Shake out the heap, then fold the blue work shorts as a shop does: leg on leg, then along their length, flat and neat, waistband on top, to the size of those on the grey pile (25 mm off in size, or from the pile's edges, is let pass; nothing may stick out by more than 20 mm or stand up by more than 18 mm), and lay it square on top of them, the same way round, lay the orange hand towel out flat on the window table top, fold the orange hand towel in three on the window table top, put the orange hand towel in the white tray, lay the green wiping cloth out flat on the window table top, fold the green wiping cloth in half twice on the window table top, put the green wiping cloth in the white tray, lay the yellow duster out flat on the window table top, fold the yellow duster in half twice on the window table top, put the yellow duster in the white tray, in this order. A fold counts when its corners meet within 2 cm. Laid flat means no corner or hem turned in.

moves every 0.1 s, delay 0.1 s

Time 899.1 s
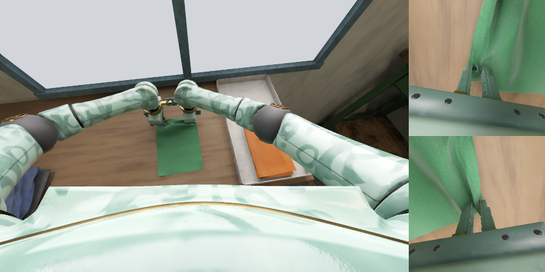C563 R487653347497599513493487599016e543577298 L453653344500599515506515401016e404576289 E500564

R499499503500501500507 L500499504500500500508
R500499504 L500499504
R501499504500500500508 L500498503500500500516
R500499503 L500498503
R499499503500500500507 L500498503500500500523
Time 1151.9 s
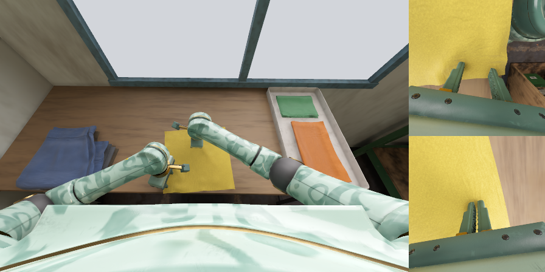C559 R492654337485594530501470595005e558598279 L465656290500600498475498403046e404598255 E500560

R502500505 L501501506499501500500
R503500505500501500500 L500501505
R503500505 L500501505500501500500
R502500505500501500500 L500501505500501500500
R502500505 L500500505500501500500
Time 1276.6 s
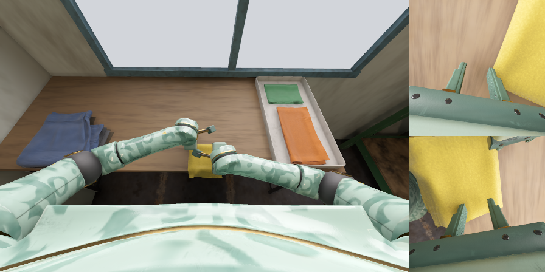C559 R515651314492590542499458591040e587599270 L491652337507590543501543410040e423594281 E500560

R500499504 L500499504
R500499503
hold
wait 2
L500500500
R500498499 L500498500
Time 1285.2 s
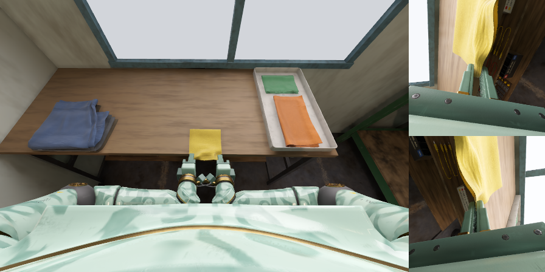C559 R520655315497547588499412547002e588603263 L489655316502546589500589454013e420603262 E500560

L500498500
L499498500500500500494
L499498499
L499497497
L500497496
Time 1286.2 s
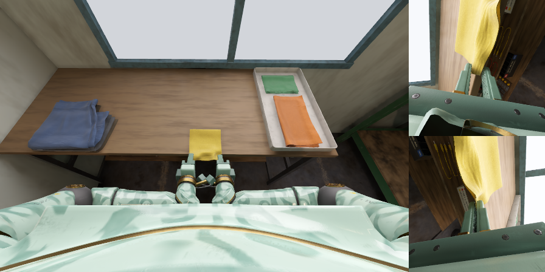C559 R520655315497547588499412547002e588603263 L488652314502546589500589454021e419603261 E500560

hold
hold
L500499498500500500505
L500499498500500500503
L500499498
L500499498
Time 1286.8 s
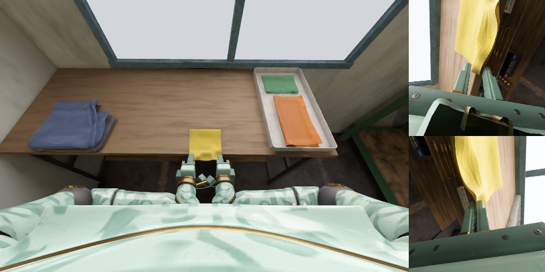C559 R520655315497547588499412547002e588603263 L488652313502546589500589454024e419603261 E500560

L500499497
L500499497
L500499498e500499502
L500499498500500500505
hold
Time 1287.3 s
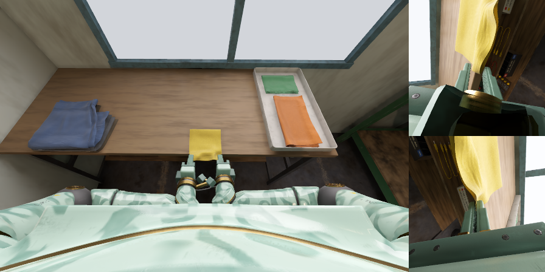C559 R520655315497547588499412547002e588603263 L488652312502546589500589454024e419604261 E500560

L501500499500500500497
hold
L500500500
hold
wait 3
L501503500503500500514
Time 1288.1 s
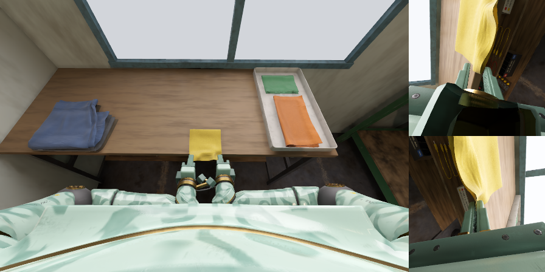C559 R520655315497547588499412547002e588603263 L489652311502546589500589454026e419604261 E500560

L502506501505500500525
L502506503505500500500
L501504505505500500500
L500502508
L500500509502500500500
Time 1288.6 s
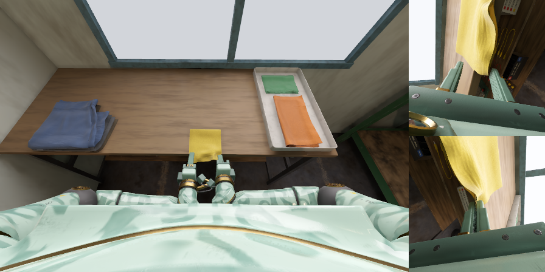C559 R520655315497547588499412547002e588603263 L489654313502539592500592461051e421604260 E500560

L500499510502500500500
L501499509502500500495
L500498506
L500496503500500500488
L499496500
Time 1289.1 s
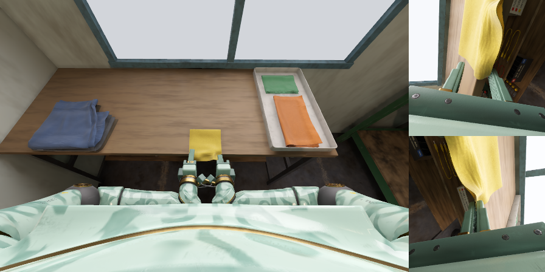C559 R520655315497547588499412547002e588603263 L489654317502536593500593464037e422604262 E500560

L499496498500500500494
L499496496
L499496496501500500495
L500496496
L500496495500500500496
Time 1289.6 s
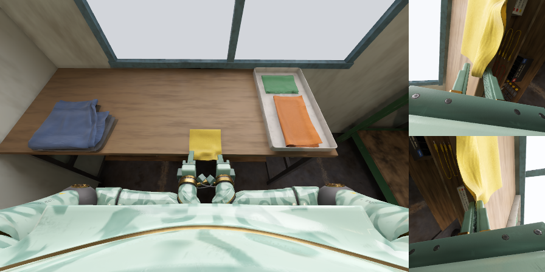C559 R520655315497547588499412547002e588603263 L489652316502536593500593464026e421604262 E500560

L500497496
L500498497
L500499498
hold
hold
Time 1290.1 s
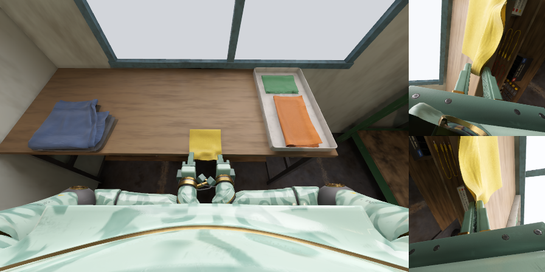C559 R520655315497547588499412547002e588603263 L489651315502536593500593464022e420604261 E500560

L500500500503500500500
L501499500507500500500e504501501
L501499499510500500500
L501498499511500500504
L500498498511500500500
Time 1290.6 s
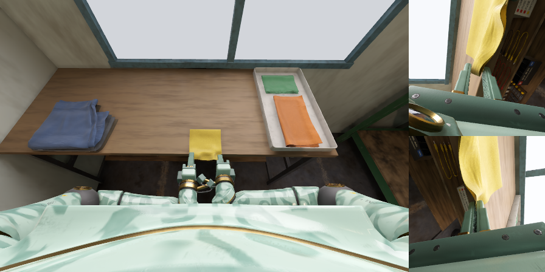C559 R520655315497547588499412547002e588603263 L489650315502526597500597474022e422605260 E500560

L500498499512500500497
L499499499511500500500
L500499498508500500500
L500499499504500500500
hold
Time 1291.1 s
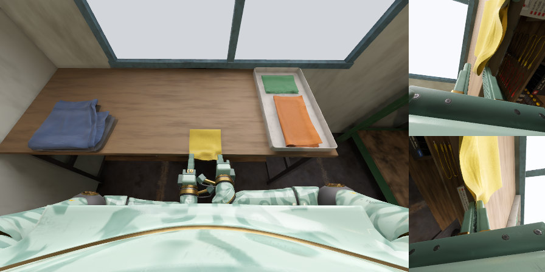C559 R520655315497547588499412547002e588603263 L489649314502508600500600492023e426607257 E500560

hold
L500500500500500500503
L500501499500500500495
L500501498
L499501498500500500492
L499501498
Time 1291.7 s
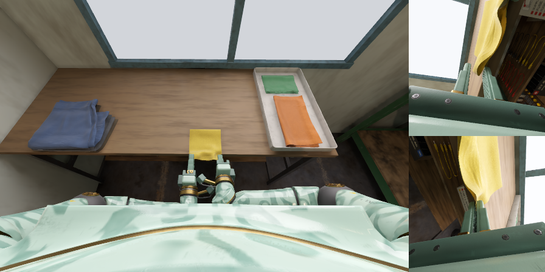C559 R520655315497547588499412547002e588603263 L489650314502508600500600492023e427607257 E500560

L500502498500500500491
L501502498
L501502499500500500497
hold
L500501499500500500497
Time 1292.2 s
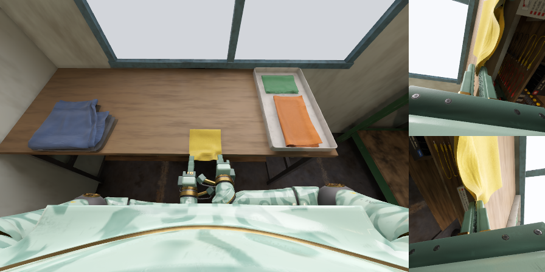C559 R520655315497547588499412547002e588603263 L489651313502508600500600492010e427607256 E500560

L500501499
L500501499
L500502499
hold
hold
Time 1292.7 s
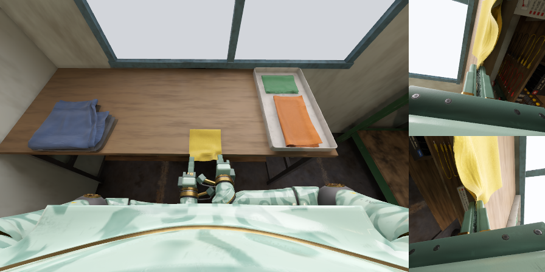C559 R520655315497547588499412547002e588603263 L489652313502508600500600492004e427607256 E500560

hold
L500500500500500500495
hold
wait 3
L500501499
L499501499
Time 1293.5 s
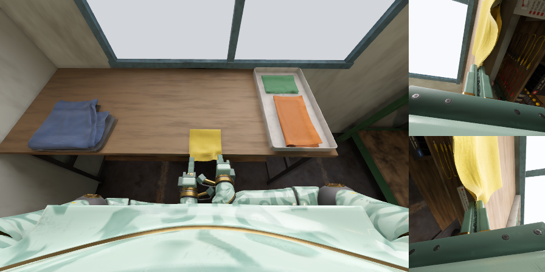C559 R520655315497547588499412547002e588603263 L489652313502508600500600492002e428607256 E500560

hold
hold
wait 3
R500496500 L500497502497500500500
R500491500499500500500 L500493504493500500500
R500485502 L500489505489500500500
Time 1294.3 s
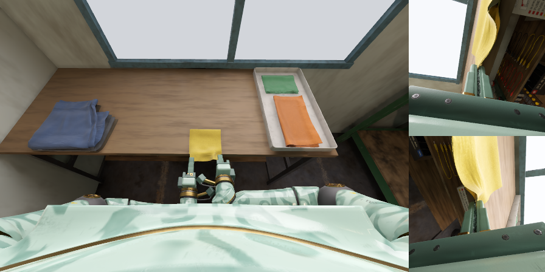C559 R520654315497547588499412547002e588603263 L489652313502509600500600491002e427607256 E500560

R500480503499500500500 L499486506486500500500e483491513
R500479503499500500500 L499483508484500500500
R500480503499500500500 L500482508484500500500
R501480503499500500500 L500483508484500500500
R501479505498500500500 L499483508485500500500
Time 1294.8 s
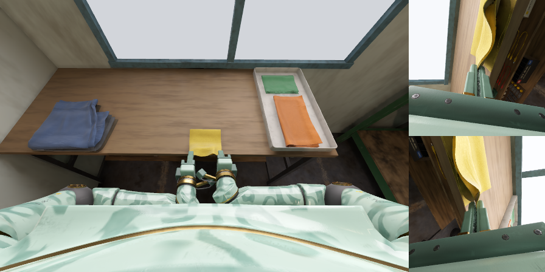C559 R520645316496549587499413549002e591601264 L489644316502535594500594465002e419603262 E500560

R501480510495500500500e503494509 L500482511486500500500
R501481514492501500500 L500481515487500501500
R500483516490500500500 L500482517488500500500
R499484517489500500500 L500482517489500500500
R499483518489500500500 L500481518489500500500e504493517
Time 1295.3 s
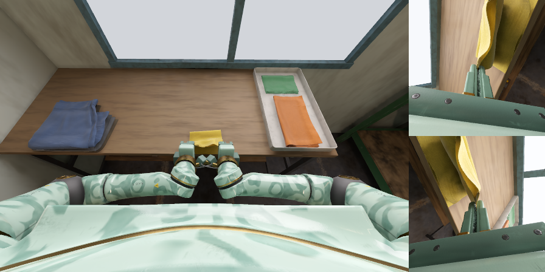C559 R521635322497559581499419559002e592598268 L488635323502558582500582442002e416600267 E500560

R499482518489500500500 L501481518489500500500
R499483519489500500500e493492518 L501483519489500500500
R499485520489500500500 L500485519489500500500
R499489522488500500500 L500489521489500500500
R500492524488500500500 L500492524489500500500
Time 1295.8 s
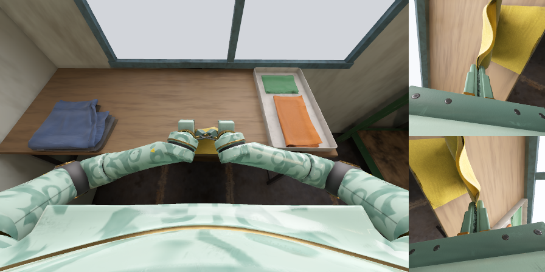C559 R520626332497574567499433574002e589595277 L488626333502573568500568427002e419596276 E500560

R501494525489500500500 L501493526489500500500
R501494525490500500500 L501495525489500500500
R501494524490500500500 L501495524489500500500
R502494524490500501500 L500495524490500500500
R502497522490501501500 L500498524490500500500
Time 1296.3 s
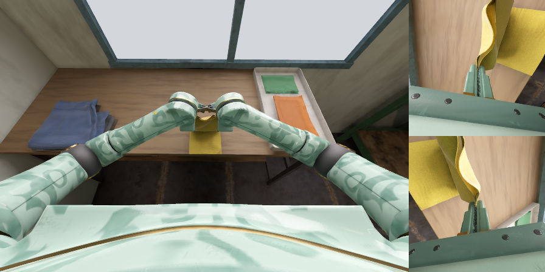C559 R520623345497586551499449586002e584589287 L489623346502586552500552414002e425590286 E500560

R501501520491500500500 L499502522491500500500
R501504520492500500500 L499504520492500500500
R500506520492500500500 L500504519493500500500
R501506521492500500500 L500506520492500500500
R501506520493500500500 L500507519492500500500
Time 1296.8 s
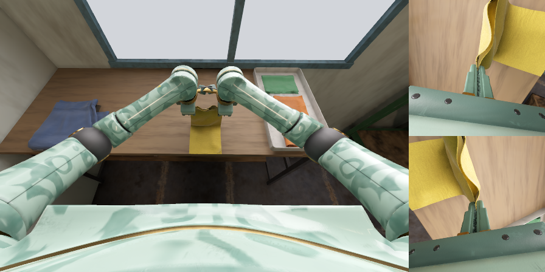C559 R521624357497594535499465594002e578583294 L489624358502593537500537407002e432584294 E500560

R500504516494500500500 L499505515494500500500
R499502510496500501500 L498502510497500500500
R500500504 L499500504499500500500
R500500500500500500500
hold
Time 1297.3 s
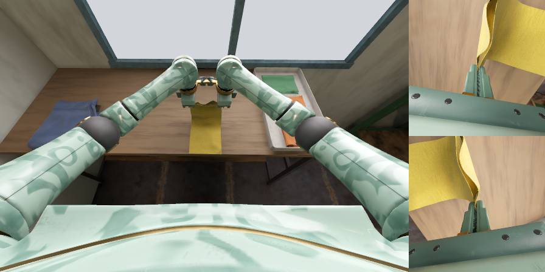C559 R521626364496597525499474597002e572579299 L488626365502596527499527404002e437579298 E500560

hold
L499500500
R500499499
R500498495502500500500 L500499495502500500500
R500498490504500500500 L500498489504500500500
R500498484507500500500 L500499483507500500500
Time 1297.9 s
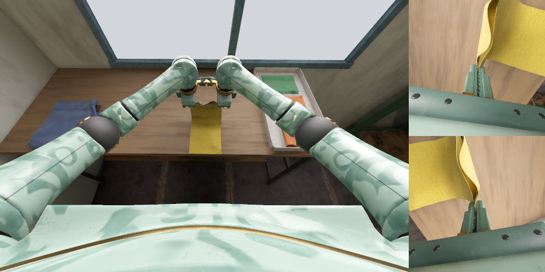C559 R520626363497596527499473596002e572579298 L488626364502596529500529404002e437580297 E500560

R500498480509500500500 L500499479508500500500
R500500477510500500500 L499500477509500500500
R499502475509500500500 L499501478510500500500
R499504476509500499500 L499503478510500500500
R499505478509500499500 L499504478509500500500
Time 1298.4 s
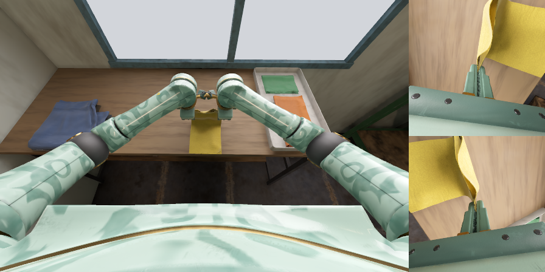C559 R520626353496591542499458591002e581586291 L488626354502590543500543410002e428587290 E500560

R498507479509500500500 L499505479509500500500
R498508479510500500500 L499506479509500500500
R499507479510500500500 L500506478509500500500
R499507480510500500500 L500507478510500500500
R499510482509500500500 L501510480510500500500
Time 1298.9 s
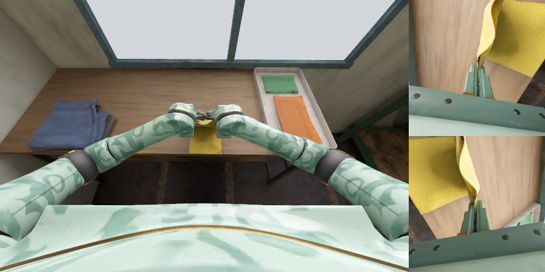C559 R520629341497582557499443582002e586593281 L487629342502581558500558419002e422593281 E500560

R499512483509500500500 L500512483509500500500e493506487
R499512485509500500500 L501512485509500500500
R500512486510500500500e505505489 L501512485509500500500
R501513486510500500500 L500513485510500500500
R501514485509500500500 L499513484510500500500
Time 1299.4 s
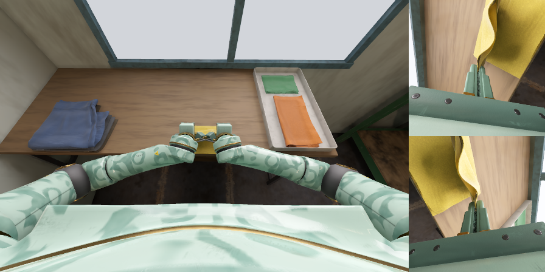C559 R519635333497571571499429571002e589597274 L488635333502570571500571430002e418597273 E500560

R500514485508500500500 L499513486509500500500
R500514487508500500500 L499514488508500500500
R501513489508500500500 L500514491507500500500
R502512490507500500500 L500513492507500500500
R501511492507500500500 L501512492507500500500
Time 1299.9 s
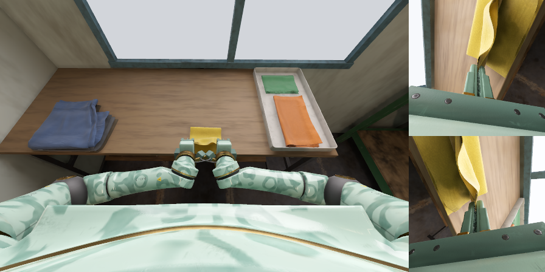C559 R520643326497559581499419559002e590600267 L488642327502558582500582442002e417600266 E500560

R500511492506500500500 L501511492507500500500
R499509493505500500500 L500510493505500500500
R500508494504500500500 L500509494504501500500
R500508496504500500500 L500508495503500500500e502501500
R500507497 L500508496502500500500
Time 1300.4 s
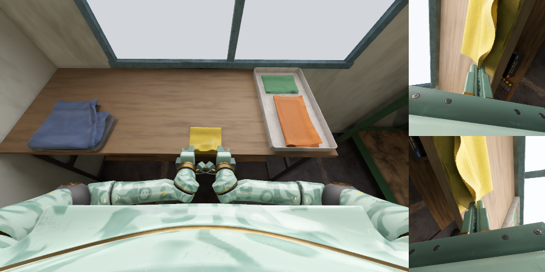C559 R520648322497550586500414550002e589602263 L488648323502548587500587452002e418603262 E500560

R500506498502500500500 L500505497502500500500
R500504498 L500504498
R500502498
hold
hold
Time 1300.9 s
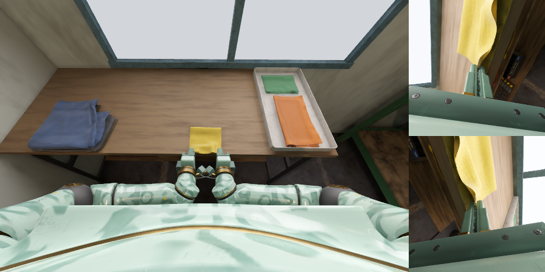C559 R520651321497547588500412547002e588603262 L488651321502546589500589454002e419603262 E500560

R500499500500500500515 L499499500501500500514
R500498500500500500506 L499498500501500500507
R500497500 L499498500
R500497500500500500509 L500498501500500500503
R501498500 L500498501
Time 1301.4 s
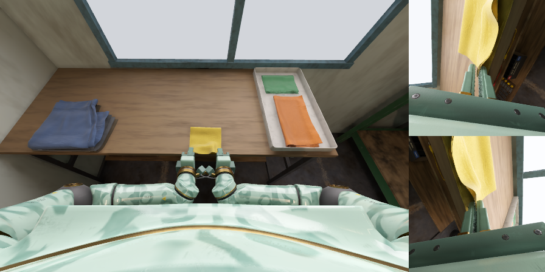C559 R520651321497548588500412548002e589603262 L488651322502545589500589455008e419603262 E500560

R502498501501500500508 L500498501500500500503
R502498501e502497504 L498498500
R503498500500500500500 L496498500
R505498499 L494499500
R507498499 L493499499
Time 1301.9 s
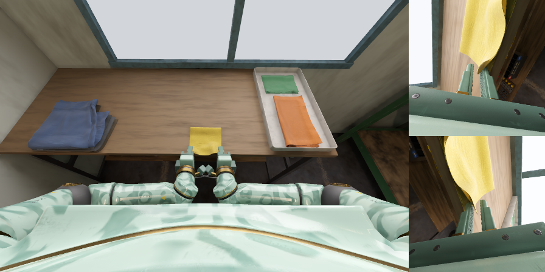C559 R521650321497547588500412547014e590602263 L487650322502546589500589454014e418602262 E500560

R508498499 L491499499
R510499499500500500503 L490499499500500500503
R510500498 L491498499
R510500498500500500504 L491497498
R510498499 L491496498499500500500
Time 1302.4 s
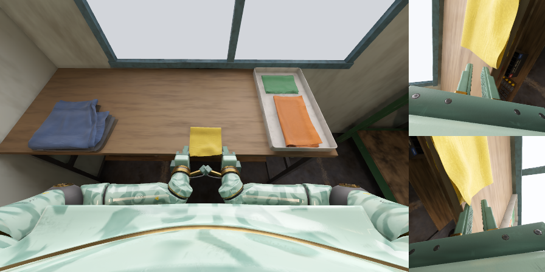C559 R525649321496547588500412547017e594600262 L482649322502546589500589454017e414601262 E500560

R510495499499500500506 L491495498498500500508
R510492497497500500500 L491492498498500500500
R509489496496500500505 L491490497497500500505
R508489497496500500500 L492490497496500500500
R507490498497500500500 L494491497496500500500
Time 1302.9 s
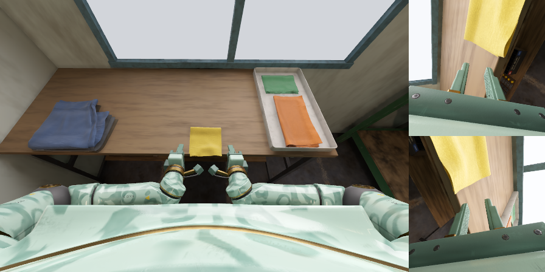C559 R531646319496551586500414551030e600598261 L477646320502549587500587451030e408599261 E500560

L497494499
hold
L499500500
hold
hold
hold
